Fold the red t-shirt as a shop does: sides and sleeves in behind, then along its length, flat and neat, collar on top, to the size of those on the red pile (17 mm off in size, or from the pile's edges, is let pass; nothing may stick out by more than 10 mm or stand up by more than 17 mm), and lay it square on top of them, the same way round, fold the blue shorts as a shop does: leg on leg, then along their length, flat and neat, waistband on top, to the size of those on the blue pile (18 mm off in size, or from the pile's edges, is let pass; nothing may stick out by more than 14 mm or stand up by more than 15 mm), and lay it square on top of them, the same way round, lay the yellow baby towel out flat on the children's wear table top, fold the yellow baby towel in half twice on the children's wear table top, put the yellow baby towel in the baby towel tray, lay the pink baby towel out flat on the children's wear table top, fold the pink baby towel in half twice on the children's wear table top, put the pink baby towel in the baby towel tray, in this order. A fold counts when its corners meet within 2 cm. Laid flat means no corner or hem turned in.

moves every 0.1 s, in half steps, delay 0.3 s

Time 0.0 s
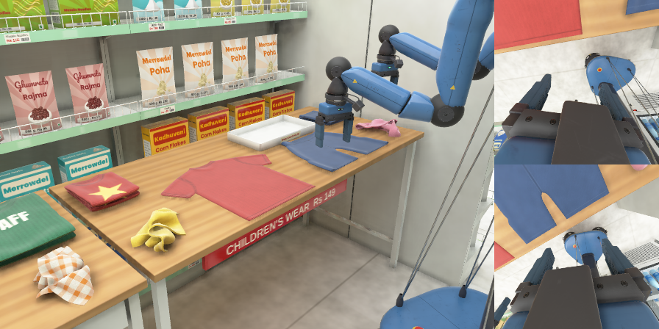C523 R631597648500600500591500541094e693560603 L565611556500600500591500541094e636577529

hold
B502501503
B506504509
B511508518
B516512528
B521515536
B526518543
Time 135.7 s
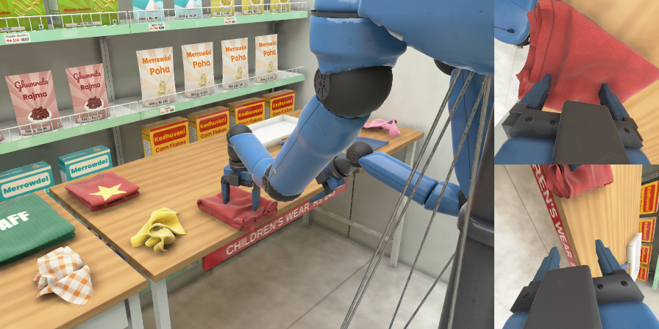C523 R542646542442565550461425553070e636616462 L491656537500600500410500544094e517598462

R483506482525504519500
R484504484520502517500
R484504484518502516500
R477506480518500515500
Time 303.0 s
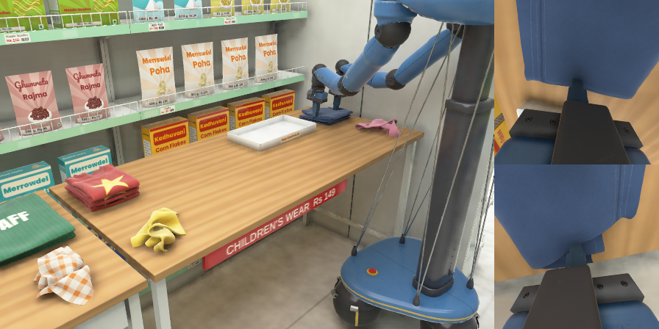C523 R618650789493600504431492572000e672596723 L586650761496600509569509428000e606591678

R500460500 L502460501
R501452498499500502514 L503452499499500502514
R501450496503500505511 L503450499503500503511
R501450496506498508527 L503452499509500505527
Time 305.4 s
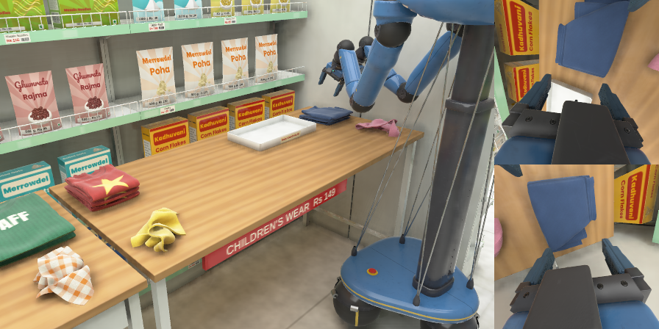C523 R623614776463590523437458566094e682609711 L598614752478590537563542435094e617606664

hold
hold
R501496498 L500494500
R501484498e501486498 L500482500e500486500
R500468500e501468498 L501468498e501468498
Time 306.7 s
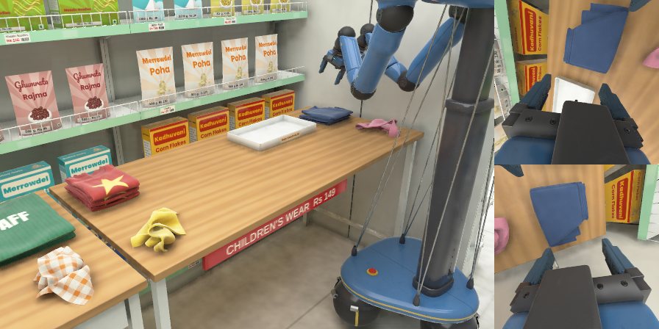C523 R623597776463590523437458566094e682593712 L598597752478590537563542435094e617590665

R501492498
hold
hold
hold
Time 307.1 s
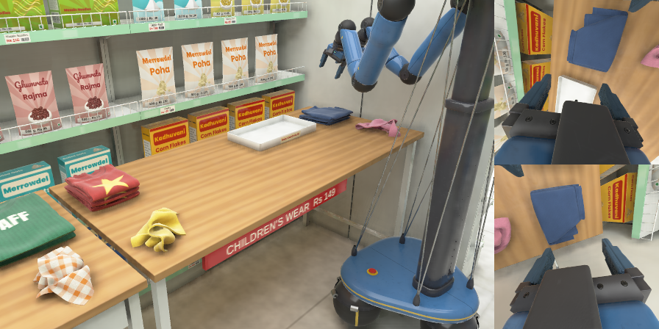C523 R623592776463590523437458566094e683587711 L598592752478590538563542435094e617584664

hold
hold
B499503500
B499506501
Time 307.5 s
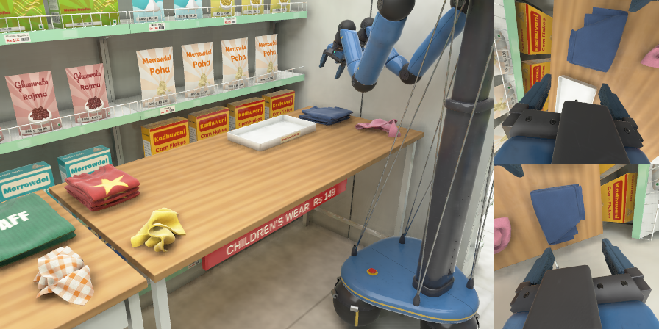C523 R623592776463590523437458566094e682587711 L598592752478590537563542435094e617584664

B498510501
B497513501
B496517501
R499498497 B496520502
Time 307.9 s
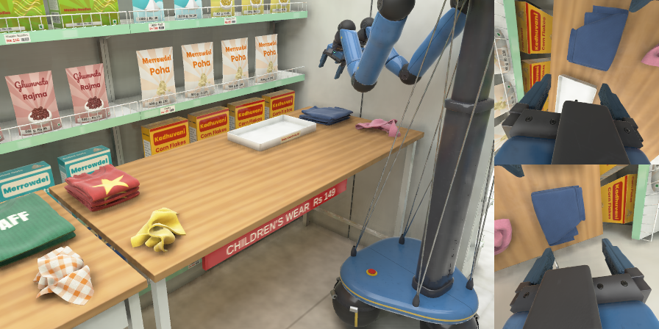C523 R620592773463590522437458566094e681587709 L596592750478590537563542435094e615584662

B495523502
B494526503
B493530503
B492533503
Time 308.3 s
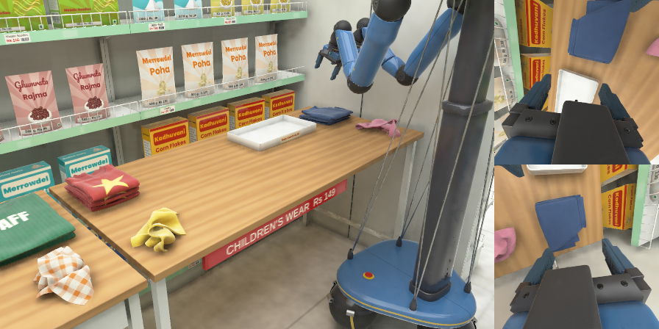C523 R614592767463590522437458565094e674587703 L590592743478590537563542435094e609584655

B492535503
B492538504
B491541504
B490544504
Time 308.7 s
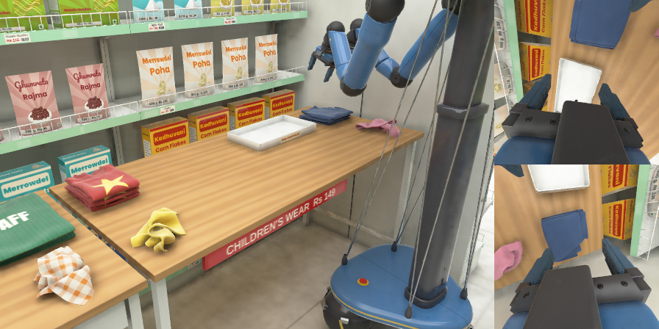C523 R601592754463590522436458565094e663587692 L577592730478590537564542436094e598584644

B489546504
B489548504
B488550505
L501498498 B488553505
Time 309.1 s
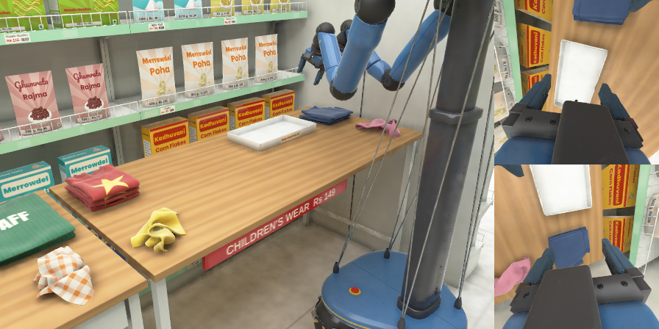C523 R587592740463590521435458564094e649587677 L563592716477590537565542436094e585584628

B488554505
B488555505
B487556505
B487558505
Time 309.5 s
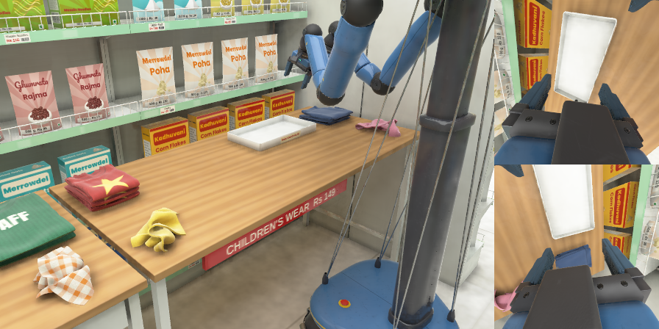C523 R567592718462590521434458563094e632587659 L544592694477590536566542438094e568584609

B486559506
B486560506
B486561505
B486561505
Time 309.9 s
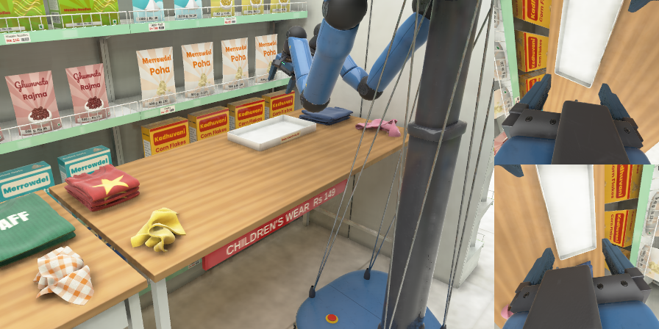C523 R547592697462590520433458562094e613587638 L524592672476590536567542439094e551584588

B486560506
B486560506
B486561506
B486560506
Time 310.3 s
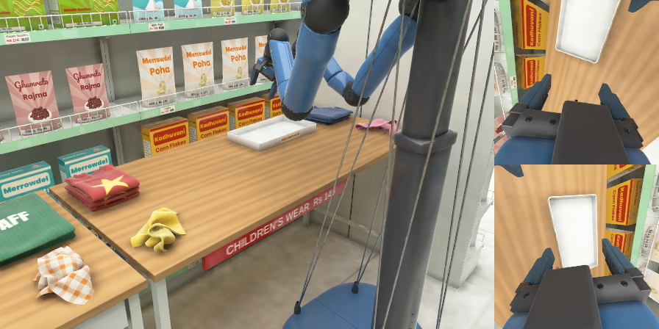C523 R529592676462590520432458561094e594587617 L507592651476590536568542440094e532584565

B487559505
B487558505
B487558505
B487556505
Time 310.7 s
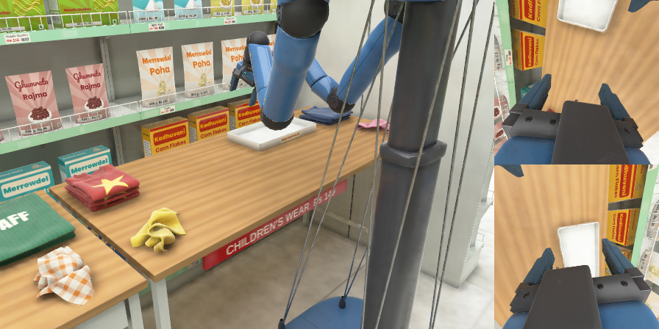C523 R510592653461590519431458559094e576587595 L488592628475590535569542441094e515584542

B487555505
B488553505
B488552505
B489549505
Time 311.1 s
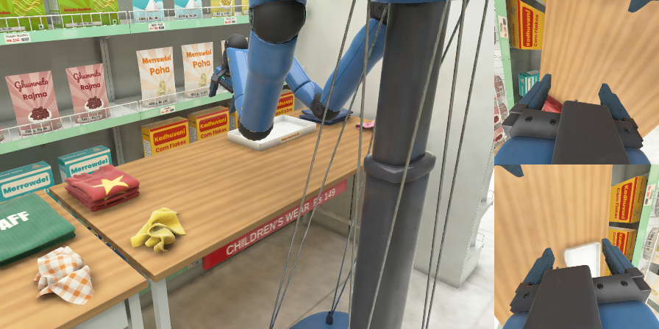C523 R492592632461590518430458558094e559587574 L470592605474590535570542442094e499584520

B489547505
B490545504
B490543504
B491539504
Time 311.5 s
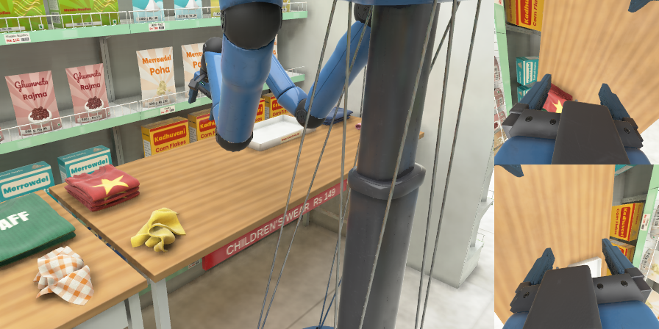C523 R476592612461590518429458557094e544587555 L455592585474590535571542443094e485584501

B492537503
B493534503
B493531503
B493528503
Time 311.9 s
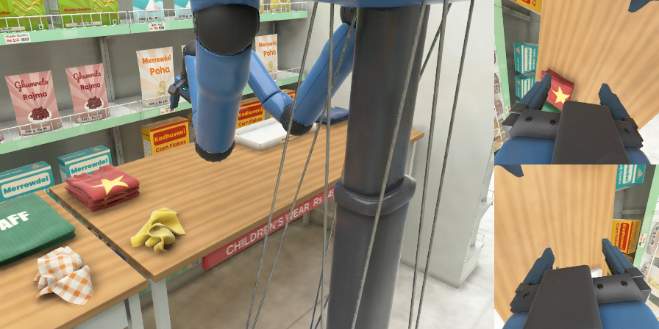C523 R462592594461590517429458556094e532587540 L442592567473590534571542444094e473584485

B494525502
B495522502
B496519502
B497515501
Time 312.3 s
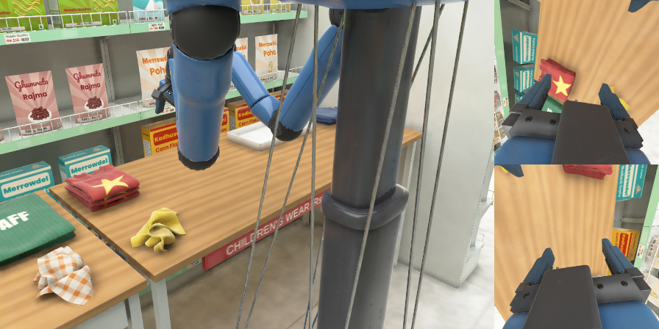C523 R455592584461590517428458556094e524587529 L434592558473590534572542445094e466584473

B498511501
B498508501
B499505500
hold
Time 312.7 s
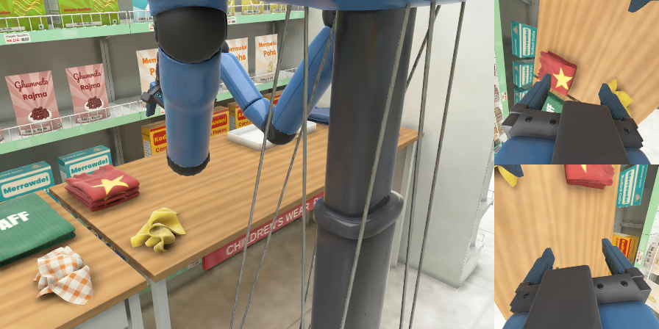C523 R450592578461590517428458555094e519587524 L429592551473590534572542445094e461584467

hold
hold
R499508491498502499500 L498508489499498497500
R494514479499506497496 L493514477499494497496
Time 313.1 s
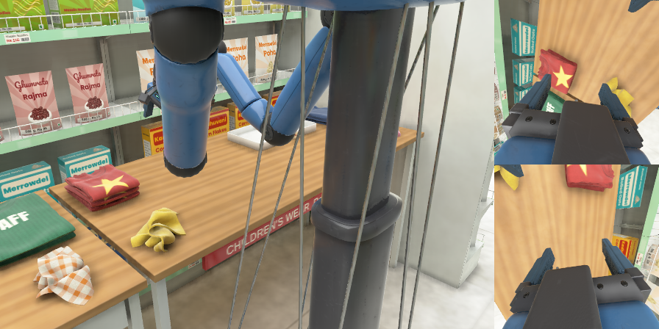C523 R449592577460590517428458555094e518587522 L429592550473590534572542445094e461584466

R493518470497508495500 L491518470499492497500
R492520468497508497500 L491520465497492495500
R493524466497510497506 L492526461497492495500
R491528463496510494490 L490528461497492495494
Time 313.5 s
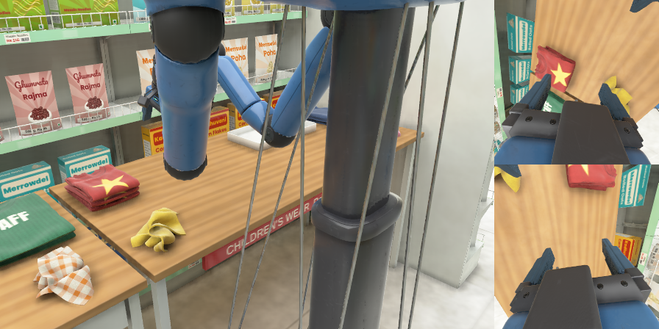C523 R449595574463591517429460559094e518588520 L428595546473591532575541447091e461586463

R492530461496512494494 L487530456496490492500
R491530457496512494491 L488530454496488492497
R490532454494512494500 L487532451496488492500
R489534452494514494491 L486534449496488492496
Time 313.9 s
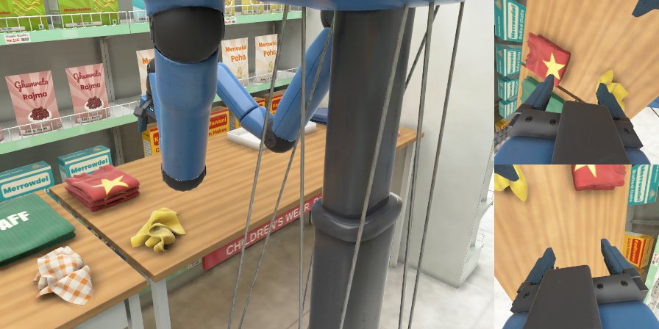C523 R447602564468593517434465567090e519590515 L425602536476593528581535453081e460590456

R489534450496514494500 L486534449496488494500
R489536450496514494497 L486536449496488494496
R489536450494514494500 L486536447496488492500
R489536450494512494496 L487536445496488492497
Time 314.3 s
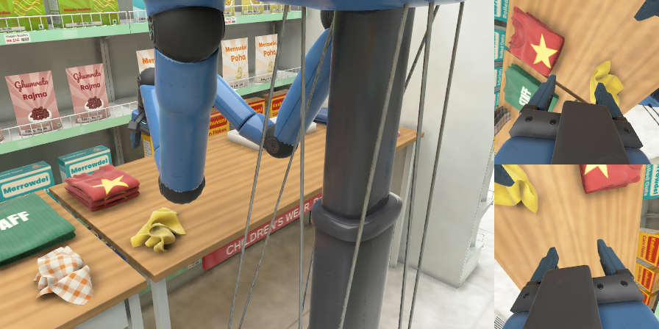C523 R444609555474595516439470574077e520592509 L422609526478595523586530459077e460593448

R489534450494512494500 L486534447496488492500
R491532453494514494497 L487534449496488492497
R489532456496514494500 L487534449496488492500
R491532459496512494500 L489532452496488494500
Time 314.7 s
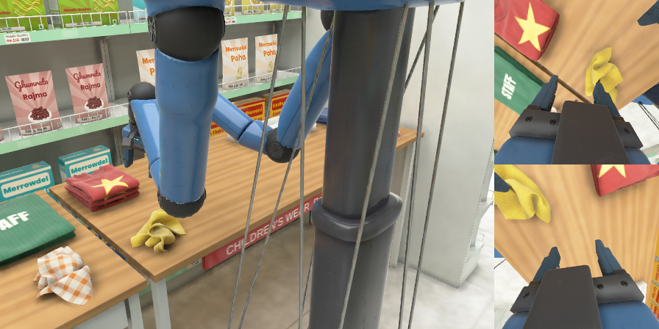C523 R442617544480597515446477581070e520593504 L419617514482597519591524466070e461596439

R491530459495510496500 L489530456496490494500
R492526461495510496493 L488528460496490494493
R493524466496510494500 L489524465497490495500
R491522470495508496500 L492522468497492495500
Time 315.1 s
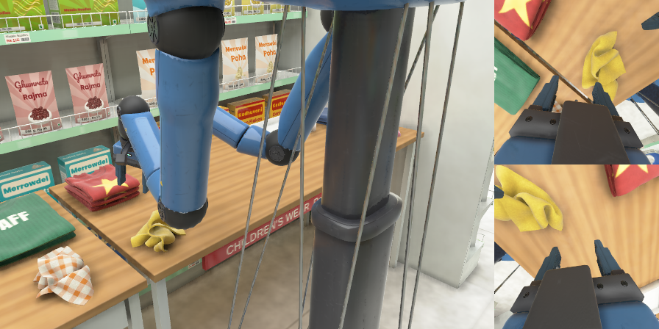C523 R439625533486598512454482587061e519593501 L416625502486598514595517475061e463598432

R492520472497508497500 L493518470497494497500
R495516477497506497500 L494516475499494497500
R496508486498504499500 L496508486
L499502496
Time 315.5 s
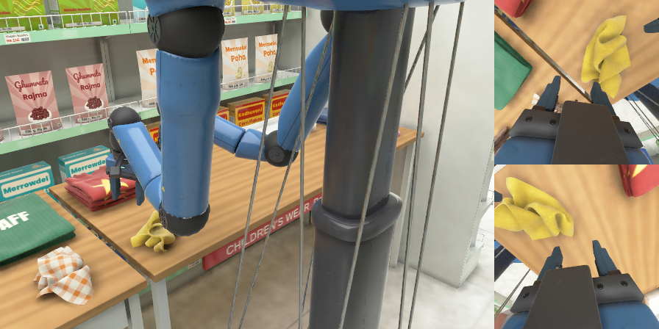C523 R438630527490599511459486590060e518593499 L414630495489599512597513480060e464599428

hold
hold
R501508503498504499500 L503508499499496497500
R499520504495508496493 L506520496496494494493
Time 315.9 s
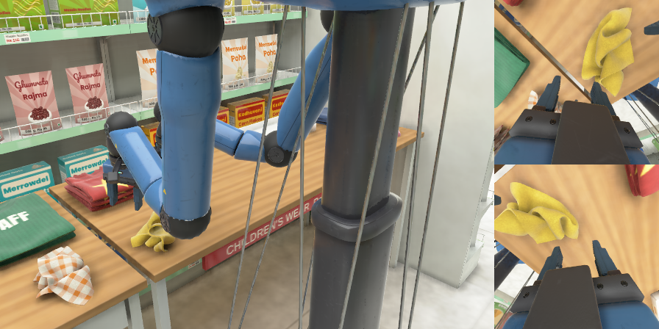C523 R437631525491599510461487591060e517593499 L414631494489599512597513481060e465599427

R498526506493510496500 L507526492496492492500
R498528506492512497488 L507528492496490492488
R499532504492514497500 L507532492494488492500
R501534504491514495495 L509534492495486490491
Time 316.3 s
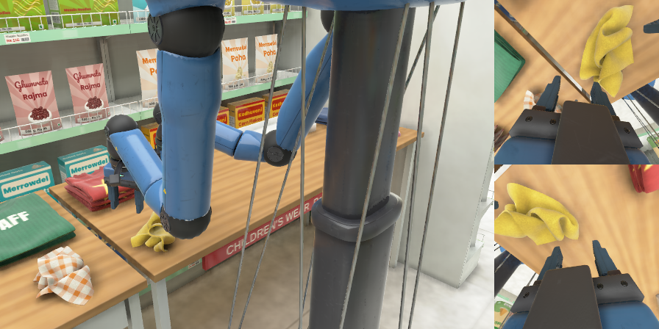C523 R437635527494600507466492594052e516592500 L415635493493599509599508486059e465599426

R501536504489516494500 L509536492495486490500
R500536506489518494492 L506536494495486490492
R501536504489518494500 L504536495495486490500
R499534502491516495500 L504534495495486490500
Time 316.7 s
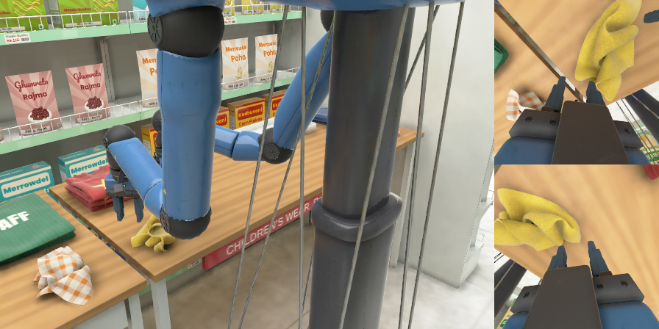C523 R437643528498600500478500598036e514591502 L417643491500600504600500496036e465599426

R499532502492512497500 L503532497496488492500
R500530500496508499500 L503530499497494495500
R500528500498504499500 L503528499499498497500
R501524498 L500526500
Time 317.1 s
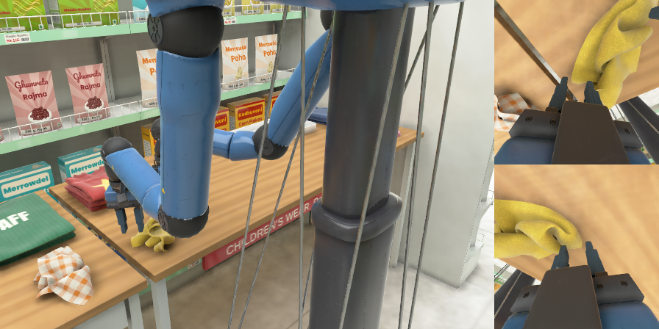C523 R437651528501600493489507599035e512589504 L417651491506600501600494506034e464599428

R501520498 L500522500
R500520500 L500518500
R500516500 L501516498
R500512500500500500496 L501514498500500500496
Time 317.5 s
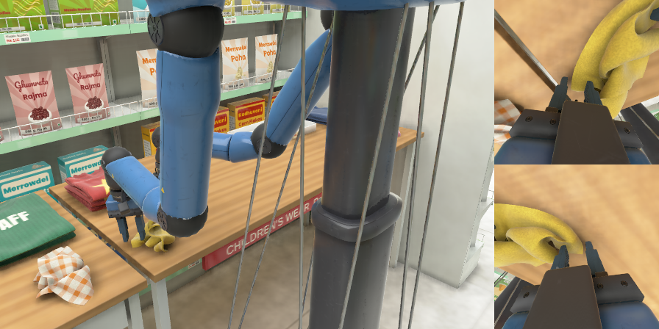C523 R437656528501600493490507599035e511589504 L417656491507600501600493506034e463599428

R501506498 L503506499
R501502496498500499490 L504502499501500498492
R499502496498500499490 L504504499499500496500
R499500497498500499493 L504504499499500496489
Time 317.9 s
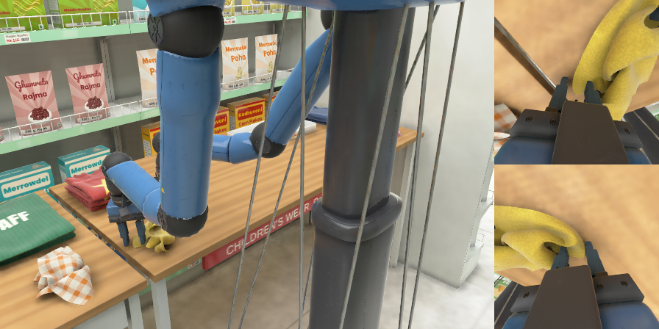C523 R437659528501600492490508599034e510589505 L418658490507600501600493506034e463599428

R501500498496500499500
R501502496496500499497 L502502501501500498494
L504502499
R499500496497500501496 L504504499501500498496
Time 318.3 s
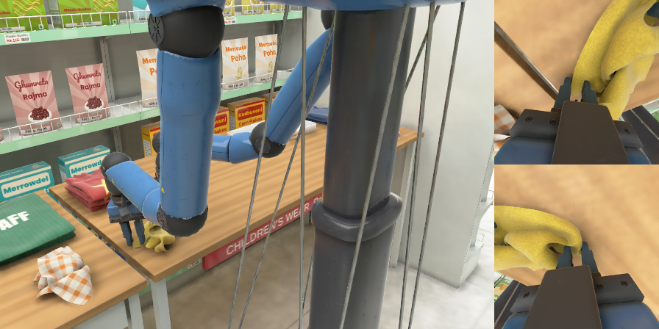C523 R437659527502600490490510599021e510588505 L418658490510600501599490506024e463599428

R499500496 L506504500499500497500
R501502496496500499496 L504504501499500497495
R501502496 L504504501
R501502496498500499496 L504504499501500496497
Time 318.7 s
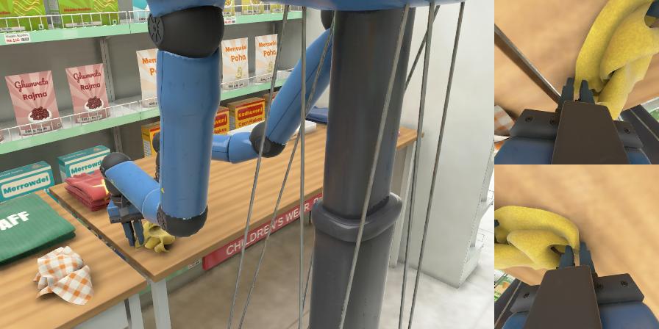C523 R437659526501599489490511599015e510589505 L419658490511599501599488507015e463599428

R499502496498500499500 L506504500
R499502496496500499500 L506506500499500497495
R499502496 L506506500499500496500
R499502497497500501500
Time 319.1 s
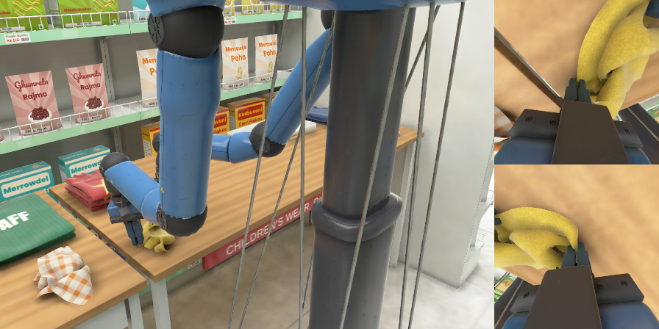C523 R437659525502599486490514599008e510588505 L420658490514599501599486507003e463599428

R499502497 L504506501
hold
R500502500
hold
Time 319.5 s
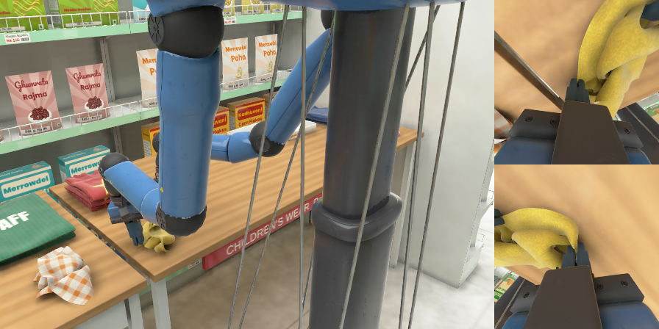C523 R437659525502599485490516598008e510588505 L420658491515599501599485507002e463599429

hold
R502492501502496501500 L503496499501506503500
R501482503506492502500 L501486498502510507500
R501476503509492503500 L498476499501514509500
R502472501509490503500 L498470499501516509500
R502468501511488504500 L497468501502516511500
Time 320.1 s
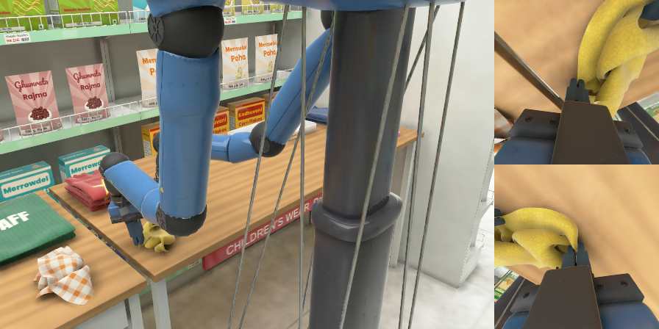C523 R437657525501599487487513598007e511589505 L420657490513599501599487503002e464599428

R503466503511488504500 L496466501502516513500
R505464504514486503500 L493464502502518513500
R503460503514486503500 L492462504504520514500
R503458503513484504500 L494460504504520514500
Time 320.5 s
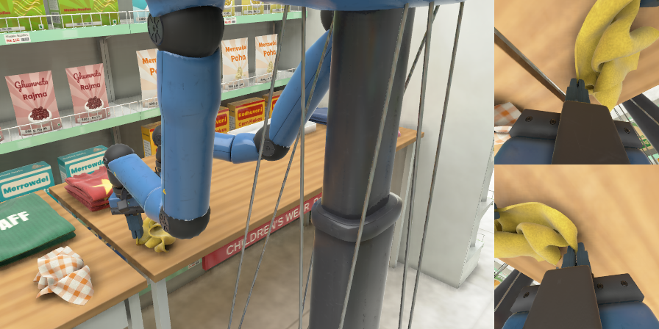C523 R438651525500600494479506598007e514591502 L420651491506600502600495493002e465599426

R504456506515484505500 L494458504503522516500
R506456508515484505500 L494454504503524516500
R506454508515482505500 L494452504503524516500
R506452508517482506500 L494452506502524518500
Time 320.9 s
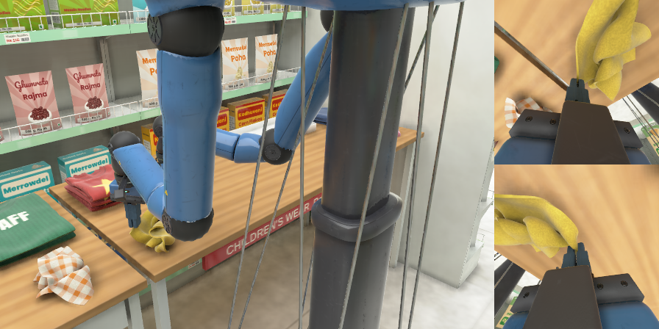C523 R438642526496600505468495595007e517593500 L418642491495600504597506478002e467600425

R506452508517482506500 L493452508504522518500
R508450509517484506500 L493450508507520517500
R508448509516488508500 L493448508508518515500
R508450509516490510500 L495448509508514515500
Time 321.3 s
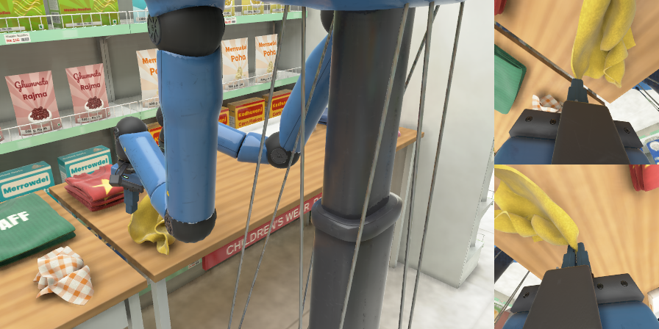C523 R440631528491598516456481588007e520594498 L417631493483598509590519460000e468600424

R508450509516490510500 L496450511510512514500
R508448513515490511500 L495450515512512515500
R510450514513492511500 L496450518512510515500
R510452514514492509495 L497452516510510514500
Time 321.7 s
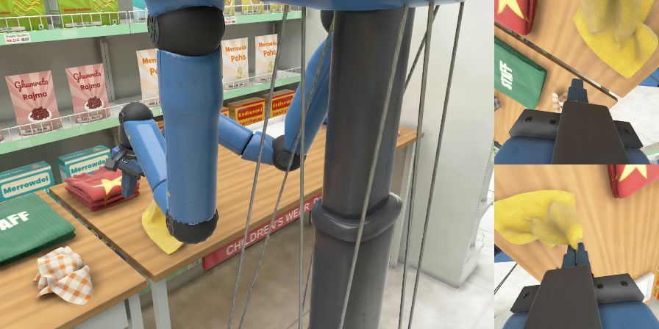C523 R442618530481594528449466579007e524596496 L415618495472594519580534450000e469600423

R508452515514492509500 L497452516510510514500
R508454515513492511500 L498452518510510514500
R509456516513494511500 L497454520509510511500
R509458516514494509500 L497458520509510511500
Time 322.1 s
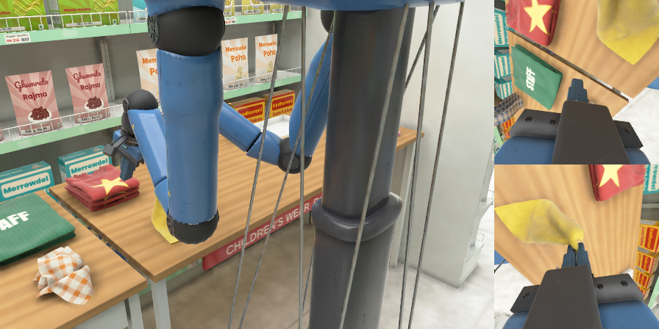C523 R443608533473589535447455572007e527597496 L415609498465589528572545448000e469600424

R508458515512492508500 L500460519509510511500
R508462513510492508500 L501462517509508511500
R506466513510494508500 L499464516509508511500
R506468513510496508500 L499468516508508509500
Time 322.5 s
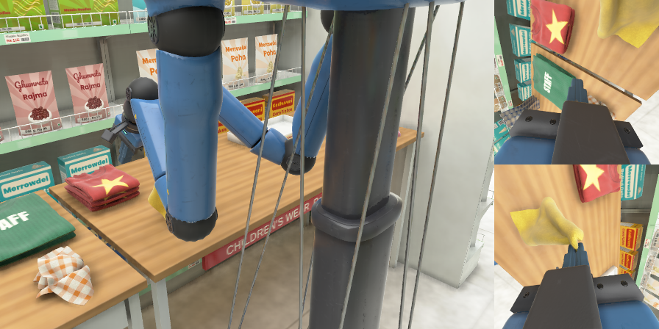C523 R446597537463583543447444564005e529597495 L414597503459582539562557446000e468600426

R506468513510496508500 L499470515506506508500
R507472511509494505500 L500474513506506508500
R506478508507496504500 L500476513506504506500
R503486505505498504500 L502486507503502503500
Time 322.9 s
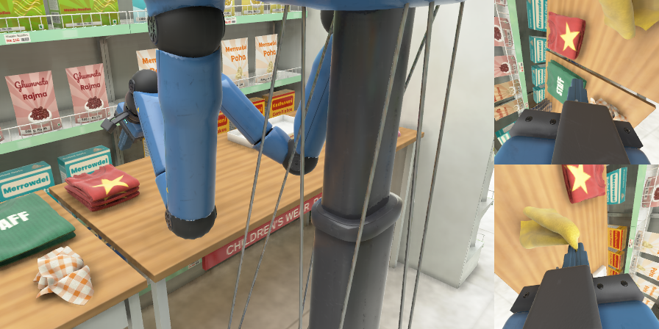C523 R447591539458578546448437558005e530597496 L414591506455577545555563446000e467599428

hold
R500498500 L500500500
hold
hold
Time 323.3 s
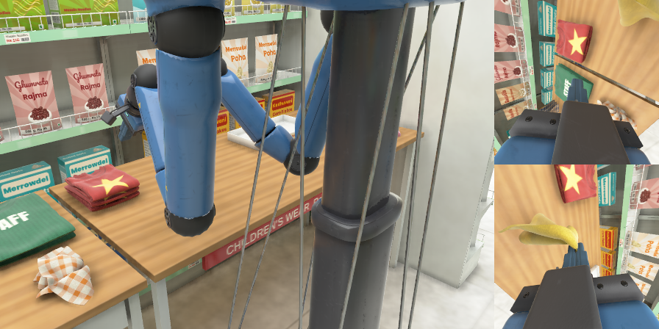C523 R448587541454575548448433554004e531598496 L414587508454574548552567446000e467599429

hold
hold
hold
hold
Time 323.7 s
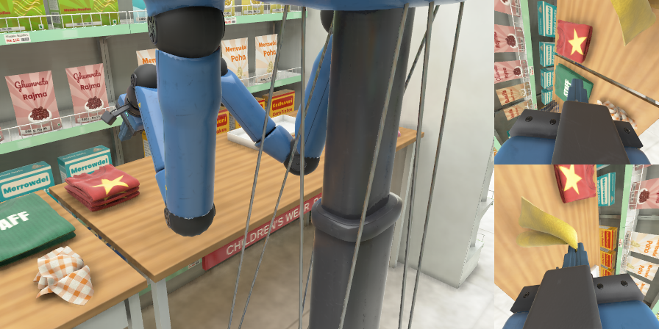C523 R448587541454575548448433554004e531598496 L414587508454574548552567446000e467599429

hold
hold
hold
hold
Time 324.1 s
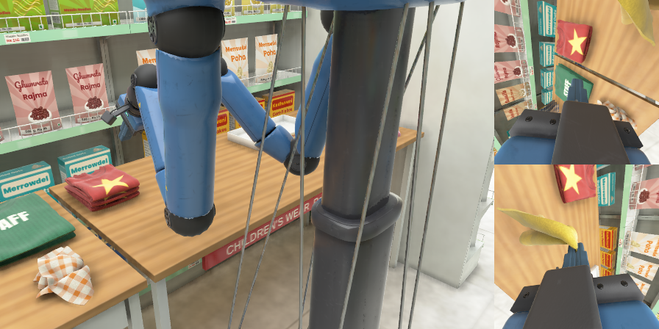C523 R448587541454575548448433554004e531598496 L414587508454574548552567446000e467599429

hold
hold
hold
hold
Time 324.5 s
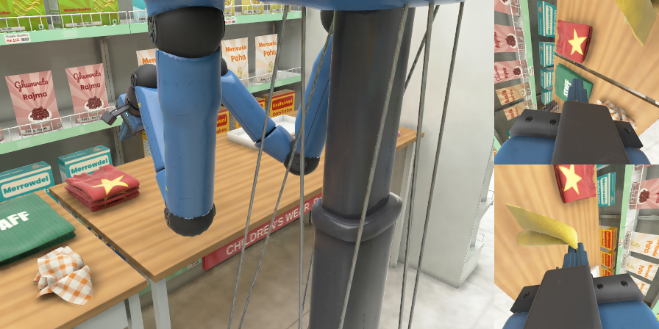C523 R448587541454575548448433554004e531598496 L414587508454574548552567446000e467599429

hold
hold
hold
hold
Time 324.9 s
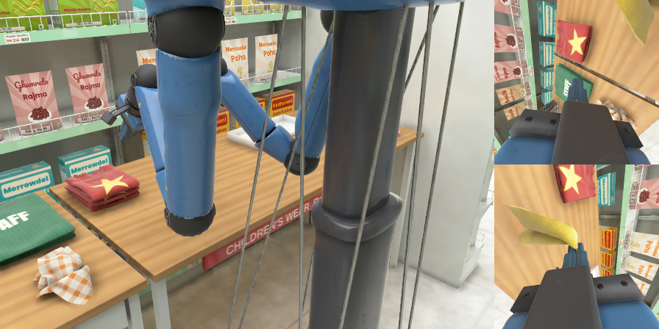C523 R448587541454575548448433554004e531598496 L414587508454574548552567446000e467599429

hold
hold
hold
hold
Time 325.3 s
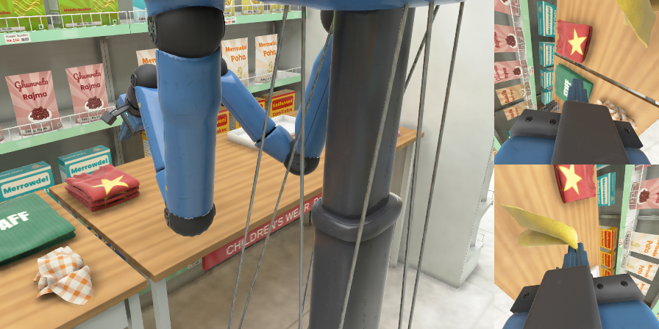C523 R448587541454575548448433554004e531598496 L414587508454574548552567446000e467599429

hold
hold
hold
hold
